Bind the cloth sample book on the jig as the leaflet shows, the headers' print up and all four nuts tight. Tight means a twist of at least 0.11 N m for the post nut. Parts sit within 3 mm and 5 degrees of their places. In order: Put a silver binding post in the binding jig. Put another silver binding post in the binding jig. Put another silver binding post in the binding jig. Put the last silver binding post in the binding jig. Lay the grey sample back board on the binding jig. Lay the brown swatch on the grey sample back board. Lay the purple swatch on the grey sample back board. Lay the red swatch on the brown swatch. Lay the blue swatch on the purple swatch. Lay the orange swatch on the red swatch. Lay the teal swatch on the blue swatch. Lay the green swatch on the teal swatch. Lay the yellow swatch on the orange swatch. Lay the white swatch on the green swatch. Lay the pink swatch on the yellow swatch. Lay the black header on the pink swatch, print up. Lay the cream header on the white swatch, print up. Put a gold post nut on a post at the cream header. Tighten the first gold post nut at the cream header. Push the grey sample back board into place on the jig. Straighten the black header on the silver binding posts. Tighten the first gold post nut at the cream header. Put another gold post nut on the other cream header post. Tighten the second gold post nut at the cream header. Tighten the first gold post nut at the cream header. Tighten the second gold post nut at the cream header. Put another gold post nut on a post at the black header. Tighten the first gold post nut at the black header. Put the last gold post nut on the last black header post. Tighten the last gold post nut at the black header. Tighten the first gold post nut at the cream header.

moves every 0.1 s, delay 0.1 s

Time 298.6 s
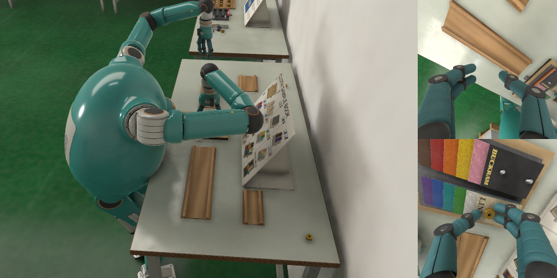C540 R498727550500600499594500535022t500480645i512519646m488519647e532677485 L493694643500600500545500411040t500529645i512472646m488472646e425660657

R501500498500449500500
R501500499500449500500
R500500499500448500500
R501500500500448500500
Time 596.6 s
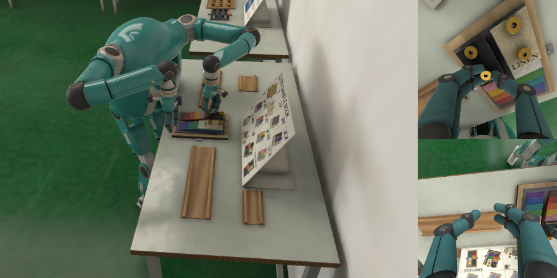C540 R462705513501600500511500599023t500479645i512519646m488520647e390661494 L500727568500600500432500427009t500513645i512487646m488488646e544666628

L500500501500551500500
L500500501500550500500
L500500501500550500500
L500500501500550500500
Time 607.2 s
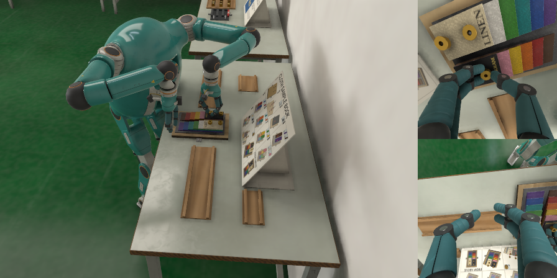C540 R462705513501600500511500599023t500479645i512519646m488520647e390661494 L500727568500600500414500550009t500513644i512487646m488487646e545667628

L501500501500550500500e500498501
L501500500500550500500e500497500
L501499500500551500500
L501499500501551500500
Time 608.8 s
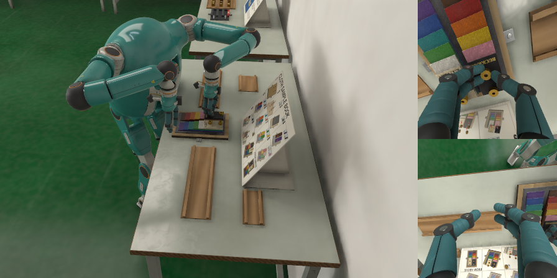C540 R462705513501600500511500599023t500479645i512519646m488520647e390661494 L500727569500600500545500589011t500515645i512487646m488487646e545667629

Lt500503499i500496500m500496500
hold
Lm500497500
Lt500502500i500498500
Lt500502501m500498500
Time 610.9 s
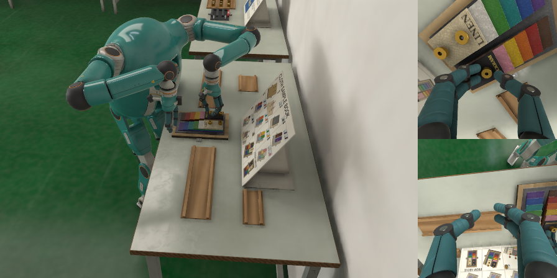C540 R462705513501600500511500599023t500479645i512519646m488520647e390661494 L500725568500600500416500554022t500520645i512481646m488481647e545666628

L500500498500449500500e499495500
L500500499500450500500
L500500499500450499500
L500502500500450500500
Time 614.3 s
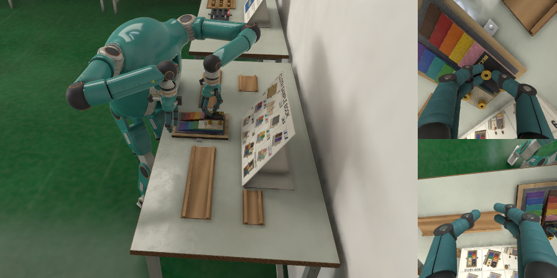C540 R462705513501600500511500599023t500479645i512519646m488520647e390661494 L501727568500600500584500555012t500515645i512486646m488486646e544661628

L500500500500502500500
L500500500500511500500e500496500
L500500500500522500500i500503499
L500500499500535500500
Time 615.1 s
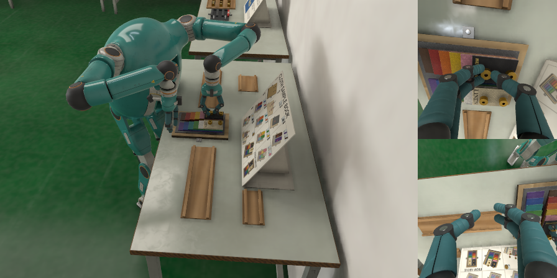C540 R462705513501600500511500599023t500479645i512519646m488520647e390661494 L501727568500600500599500488009t500514645i512487646m488488646e544662628

L499500499500551500500i500506498
L499500500500550500500m500508497e499499499
L499500500500550500500
L499500500500550500500
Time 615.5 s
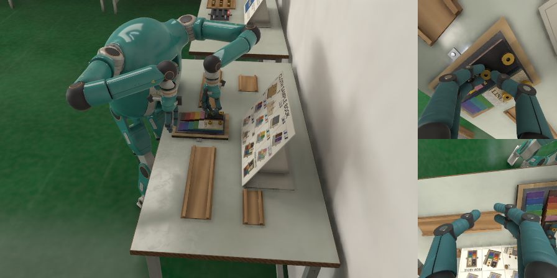C540 R462705513501600500511500599023t500479645i512519646m488520647e390661494 L500727568500600500563500422009t500514645i512487646m488488646e544663628

L499500500500550500500
L499500500500551500500
L498500500500551500500
L498500501499550500500
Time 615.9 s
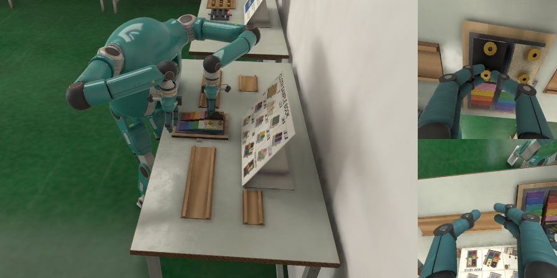C540 R462705513501600500511500599023t500479645i512519646m488520647e390661494 L500727568500600500492500400009t500514645i512487646m488488646e544664628

L499500501499551500500e500499501
L499499501500551500500
L499499501500550500500
L500500501500550500500
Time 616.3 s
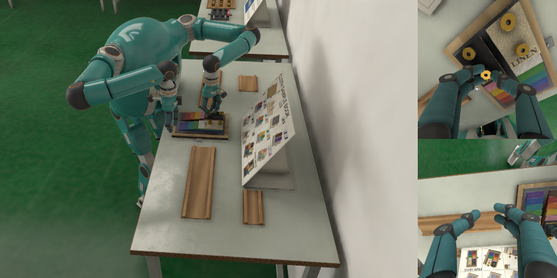C540 R462705513501600500511500599023t500479645i512519646m488520647e390661494 L500727568500600500425500434009t500513645i512487646m488488646e544664628

L500500501500551500500
L500500501500551500500
L500499500500550500500
L500499501500550500500
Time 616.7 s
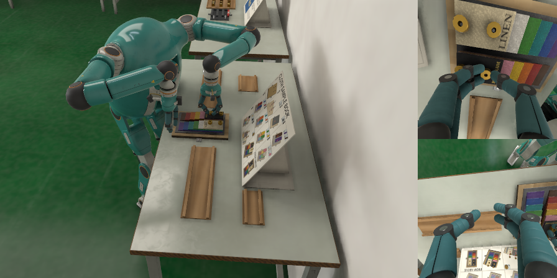C540 R462705513501600500511500599023t500479645i512519646m488520647e390661494 L500727568500600500400500505009t500513645i512487646m488488646e545666628

L500499501500551500500e500498501
L500499501500551500500e500497500
L500499500500550500500
L501499500500550500500
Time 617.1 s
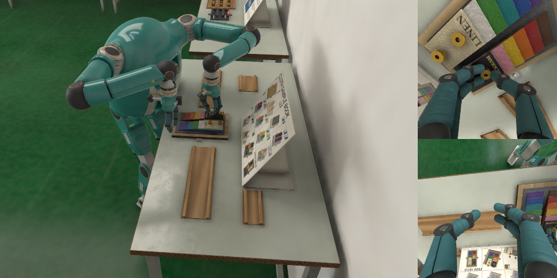C540 R462705513501600500511500599023t500479645i512519646m488520647e390661494 L500727569500600500432500573009t500513645i512487646m488488646e545666628

L501499500500551500500
L501499500500551500500
L501499500500548500500
L500499500500540500500
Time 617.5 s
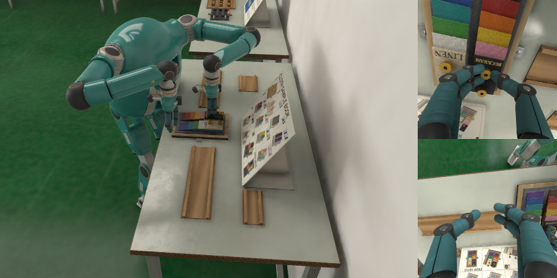C540 R462705513501600500511500599023t500479645i512519646m488520647e390661494 L500727569500600500501500600009t500513645i512487646m488488646e545667629

L500499500500528500500
L500499500500515500500
hold
hold
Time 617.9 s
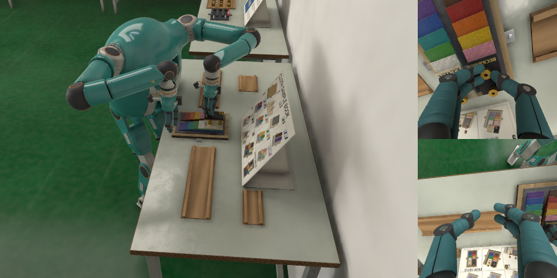C540 R462705513501600500511500599023t500479645i512519646m488520647e390661494 L500727569500600500544500590009t500513645i512487646m488488646e545667629

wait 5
Lt500496498i500503499m500504498
Lt500499500i500501500m500501500
Lt500501500i500498500m500498500
Lt500503500i500497500m500497500
Lt500504500i500496500m500496500
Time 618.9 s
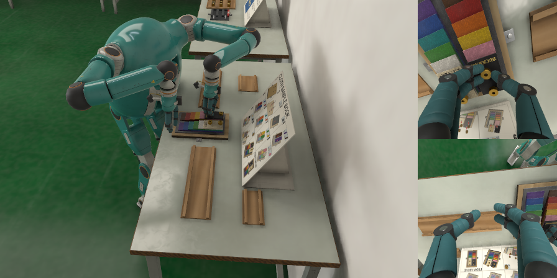C540 R462705513501600500511500599023t500479645i512519646m488520647e390661494 L500726569500600500544500590012t500515645i512486646m488486647e545667629

hold
Lt500502500m500496500
Lt500502500i500498500
hold
L500499500i500498500
hold
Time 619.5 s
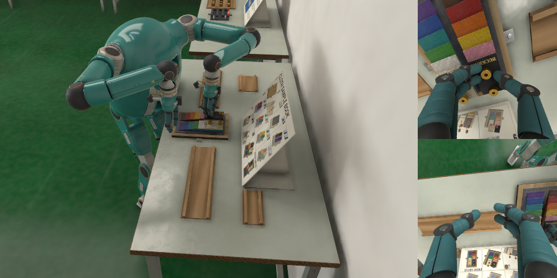C540 R462705513501600500511500599023t500479645i512519646m488520647e390661494 L500726569500600500544500590021t500519645i512482646m488481647e545667629

hold
Lt500501500
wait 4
L500501500
hold
hold
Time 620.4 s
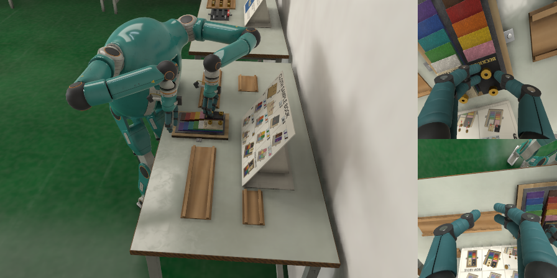C540 R462705513501600500511500599023t500479645i512519646m488520647e390661494 L501726569500600500544500590023t500521645i512481646m488481647e545667629

hold
L500500500500490500500
L499500500500477500500e499496500
L499499500500465500500e499495499
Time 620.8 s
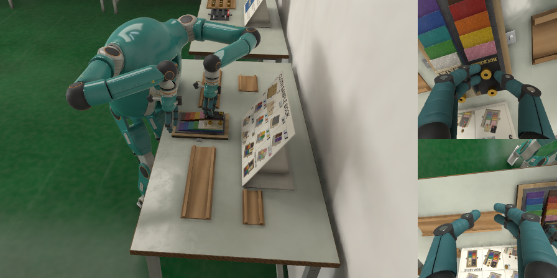C540 R462705513501600500511500599023t500479645i512519646m488520647e390661494 L500726569500600500534500594023t500521645i512481646m488481647e545667629

L499499500500455500500e500496499
L499500501500451500500
L500497500500450500500
L500498499500449500500
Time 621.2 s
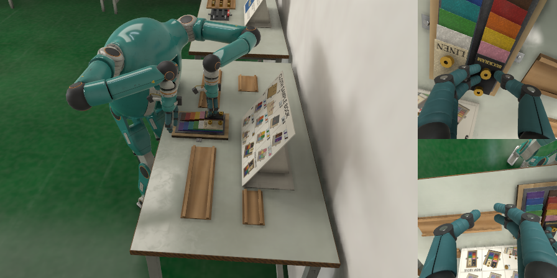C540 R462705513501600500511500599023t500479645i512519646m488520647e390661494 L500726569500600500468500595023t500521645i512481646m488481647e545666628

L500499499500449500500
L500499499500450500500
L500500499500450500500
L499500500500450500500e499496500
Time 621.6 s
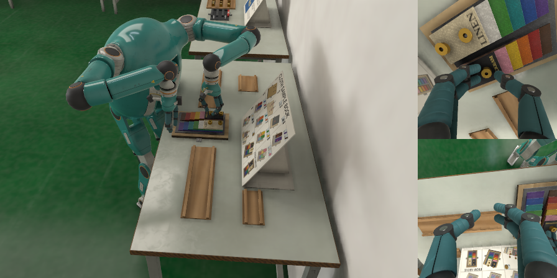C540 R462705513501600500511500599023t500479645i512519646m488520647e390661494 L500725568500600500411500545023t500521645i512481646m488481647e545665628

L499500500500450500500e499495500
L500499499500450500500e500496500
L500501499500450500500e500498500
L501500499500449500500
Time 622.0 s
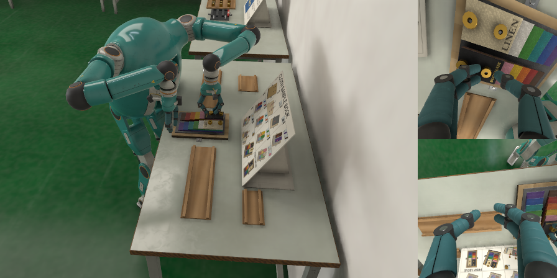C540 R462705513501600500511499599023t500479645i512519646m488520647e390661494 L500726568500600500404500471023t500521645i512481646m488481647e544664628

L500499499500450500500
L500501500500450500500
L501500500500449500500
L501500500500449500500
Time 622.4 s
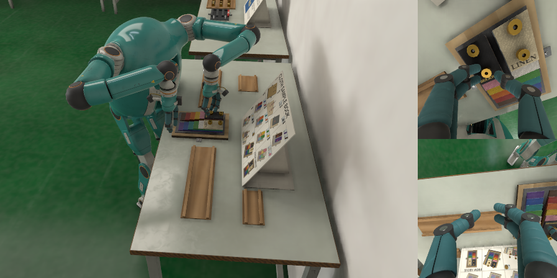C540 R462705513501600500511500599023t500479645i512519646m488520647e390661494 L500725568500600500451500413023t500521645i512481646m488481647e544663628

L501499500500450500500e500495500
L501499500500450500500e500494500
L500500500500450500500e500496500
L500500500500450500500
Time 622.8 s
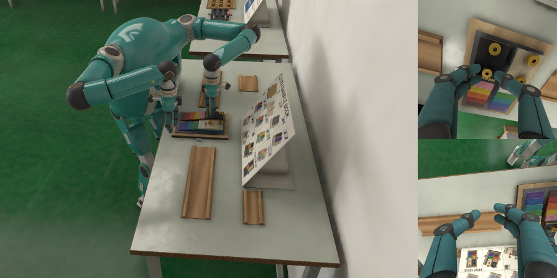C540 R462705513501600500511500599023t500479645i512519646m488520647e390661494 L500725568500600500526500403023t500521645i512481646m488481647e544662628

L501500500500450500500
L501500500500450500500
L501501501500450500500
L500501501500450500500
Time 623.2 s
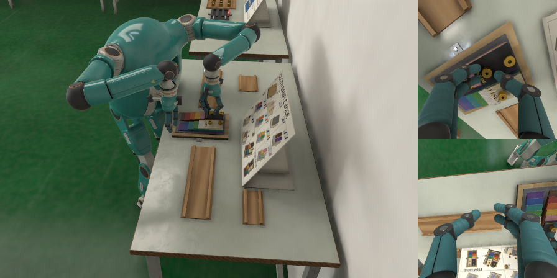C540 R462705513501600500511500599023t500479645i512519646m488520647e390661494 L500725568500600500585500448023t500521645i512481646m488481647e544661628

L500501500500449500500
L500501500500449500500e499495500
L500502501500451500500e499494500
L500501501500460500500
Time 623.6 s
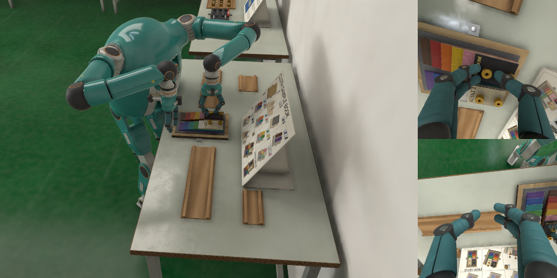C540 R462705513501600500511500599023t500479645i512519646m488520647e390661494 L501726568500600500598500522023t500521645i512481646m488481647e544660628

L500501500500472500500
L500500499500485500500
hold
hold
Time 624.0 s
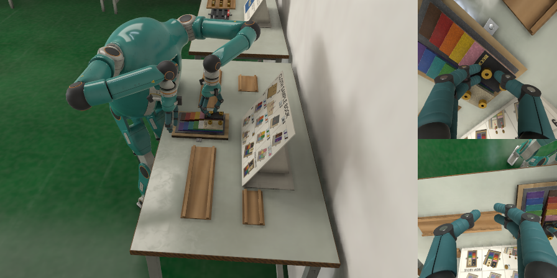C540 R462705513501600500511500599023t500479645i512519646m488520647e390661494 L501726568500600500584500555023t500521645i512481646m488481647e544659628

Lt500497500i500503500m500504500
Lt500496500i500504500m500505500
Lm500505500
Lt500496500i500504500m500504500
Lt500496500i500504500m500503500
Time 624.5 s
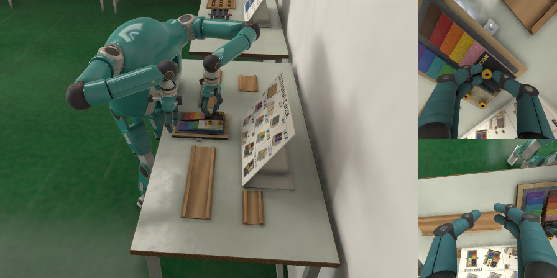C540 R462705513501600500511500599023t500479645i512519646m488520647e390661494 L501726568500600500584500554015t500517645i512484646m488486647e544659628

Lt500498499i500501499m500502499
Lt500496498i500502499m500504498
Lt500494497i500503498m500505497
hold
Lt500493498i500504499m500505499
L500500500500502500500t500494498
L500499500500510500500i500504499
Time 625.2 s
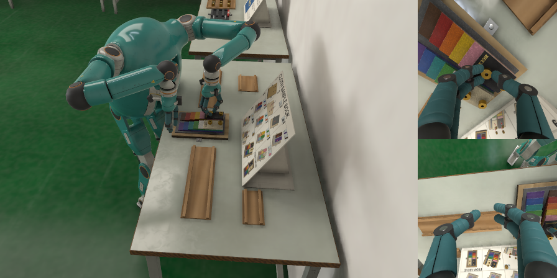C540 R462705513501600500511500599023t500479645i512519646m488520647e390661494 L501726568500600500584500554011t500515645i512486646m488488646e544659628

L500500500500521500500t500494498
L500500500500534500500
L500500500500544500500
L500500499500548500500t500494498i500505499m500505498
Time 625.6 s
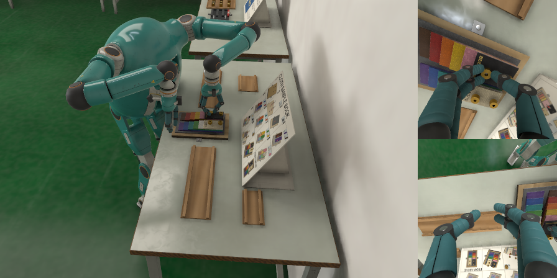C540 R462705513501600500511500599023t500479645i512519646m488520647e390661494 L501726568500600500599500517010t500514645i512487646m488488646e544660628

L500500499500549500500t500493498
L500500499500549500500t500492497i500506498m500506497
L500500499500549500500t500491497i500507498m500507498e499499499
L499500500500549500500
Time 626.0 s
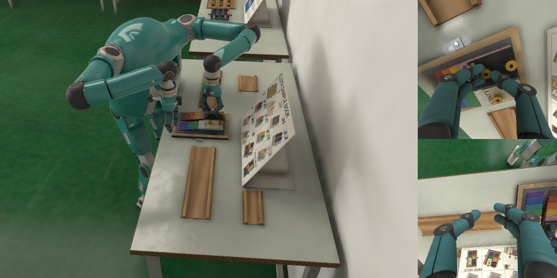C540 R462705513501600500511500599023t500479645i512519646m488520647e390661494 L501726568500600500584500446009t500514645i512487646m488489646e544662628

L499500500500549500500
L499500500500549500500m500507497
L499500500500549500500
L499500500500549500500
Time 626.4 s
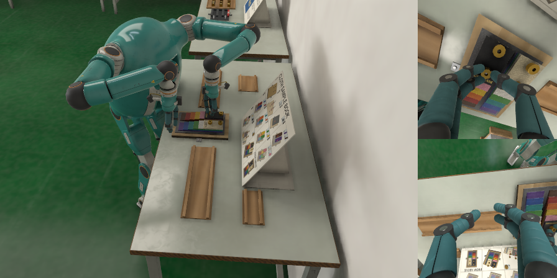C540 R462705513501600500511500599023t500479645i512519646m488520647e390661494 L500726568500600500525500403009t500514645i512487646m488489646e544662628

L499500500500548500500
L499500500500539500500
L500500500500528500500
L500500500499515500500
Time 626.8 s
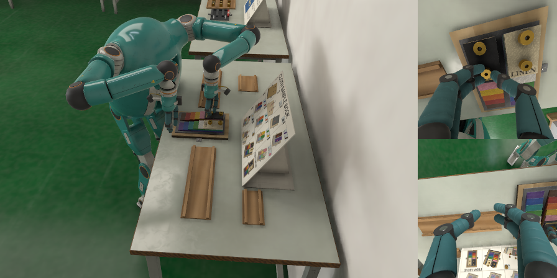C540 R462705513501600500511500599023t500479645i512519646m488520647e390661494 L500726568500600500462500407009t500514645i512487646m488489646e544664628

hold
hold
hold
hold
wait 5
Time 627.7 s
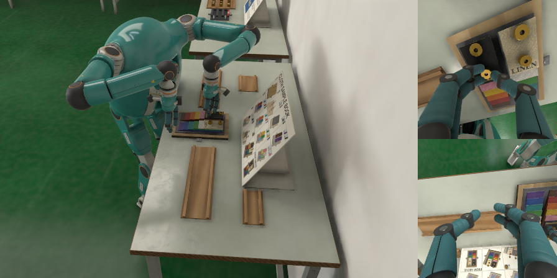C540 R462705513501600500511500599023t500479645i512519646m488520647e390661494 L500726568500600499455499411009t500514645i512487646m488489646e544664628

hold
hold
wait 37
Li500507497m500506498
L500500500500504500500
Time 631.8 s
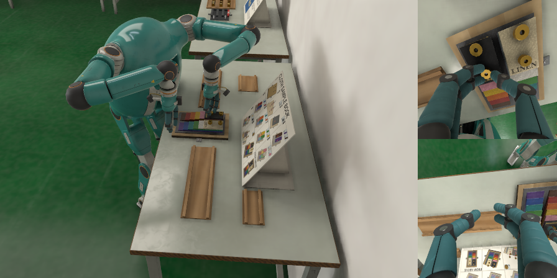C540 R462705513501600500511500599023t500479645i512519646m488520647e390661494 L500726568500600499455499411009t500514645i512487646m488489646e544664628

L500500500500516500500e500497499
L499500500500528500500e500497499
L499500500500533500500
L500500500500534500500
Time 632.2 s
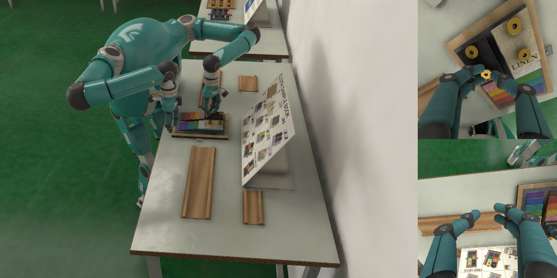C540 R462705513501600500511500599023t500479645i512519646m488520647e390661494 L500727568500600500436500424009t500514645i512487646m488489646e544663628

L500501500500534500500
L500501501500531500500
L500501500500519500500
L500501500
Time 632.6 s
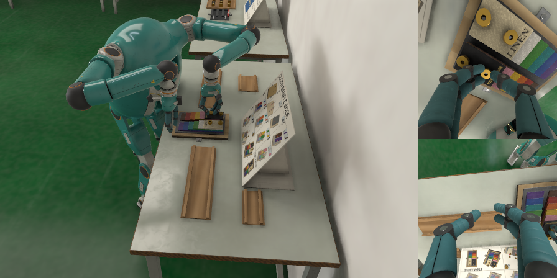C540 R462705513501600500511500599023t500479645i512519646m488520647e390661494 L500727568500600500407500464009t500514645i512487646m488489646e544664628

hold
hold
L500501500500514500500
L500501500500529500500
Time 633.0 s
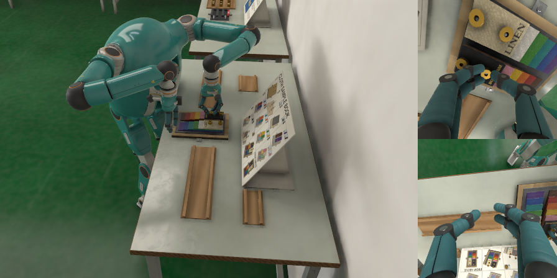C540 R462705513501600500511500599023t500479645i512519646m488520647e390661494 L500727568500600500405500469009t500514645i512487646m488489646e544664628

L500501501500534500500
L500501501500534500500
L500501500500535500500
L500501500500533500500e499499500
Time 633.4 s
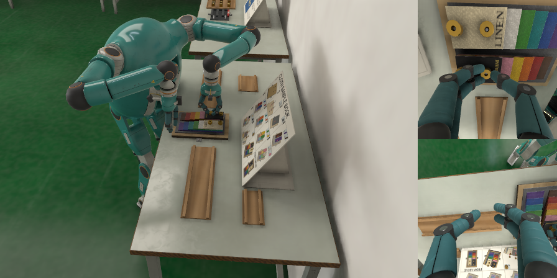C540 R462705513501600500511500599023t500479645i512519646m488520647e390661494 L500727568500600500401500516009t500514645i512487646m488489646e545665628

L500501500500520500500
hold
hold
hold
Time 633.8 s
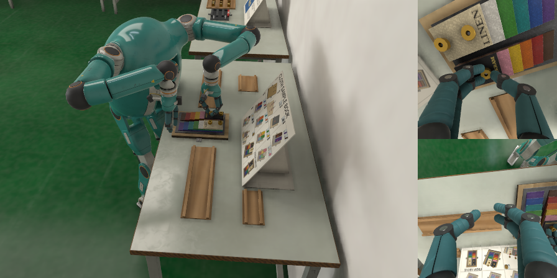C540 R462705513501600500511500599023t500479645i512519646m488520647e390661494 L500727568500600500411500546008t500514645i512487646m488489646e544665628

hold
L500501500500514500500
L500501501500529500500
L500501501500534500500
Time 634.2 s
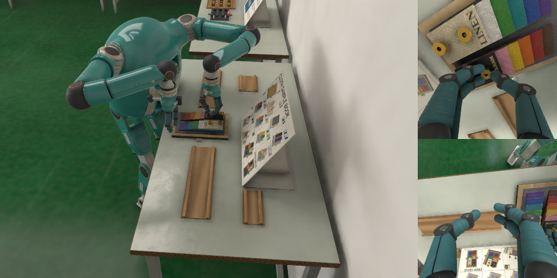C540 R462705513501600500511500599023t500479645i512519646m488520647e390661494 L500727569500600500419500558008t500514645i512487646m488489646e544665628

L500501500500532500500
L500501500500521500500
hold
hold
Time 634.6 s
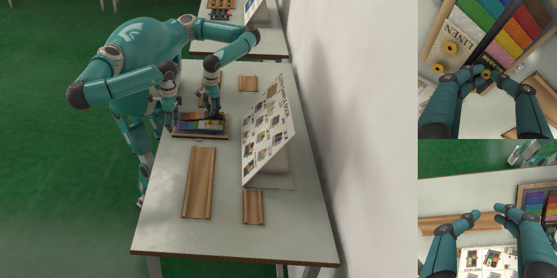C540 R462705513501600500511500599023t500479645i512519646m488520647e390661494 L500727569500600500446500584008t500514645i512487646m488490646e545666629

hold
Lt500486493i500512495m500509496
Lt500481490i500516493m500513494
hold
Li500516493
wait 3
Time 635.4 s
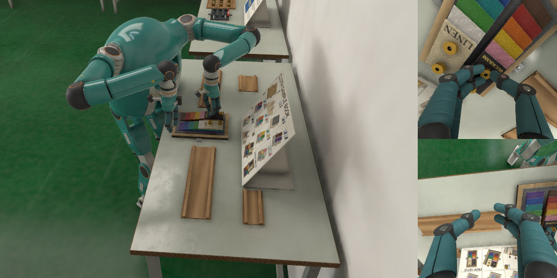C540 R462705513501600500511500599023t500479645i512519646m488520647e390661494 L500727569500600500445500584007t500513644i512487646m488490646e545666629

hold
L500500500500506501500
L500500500500512501500
L500500500500514500500
L500500500500513500500
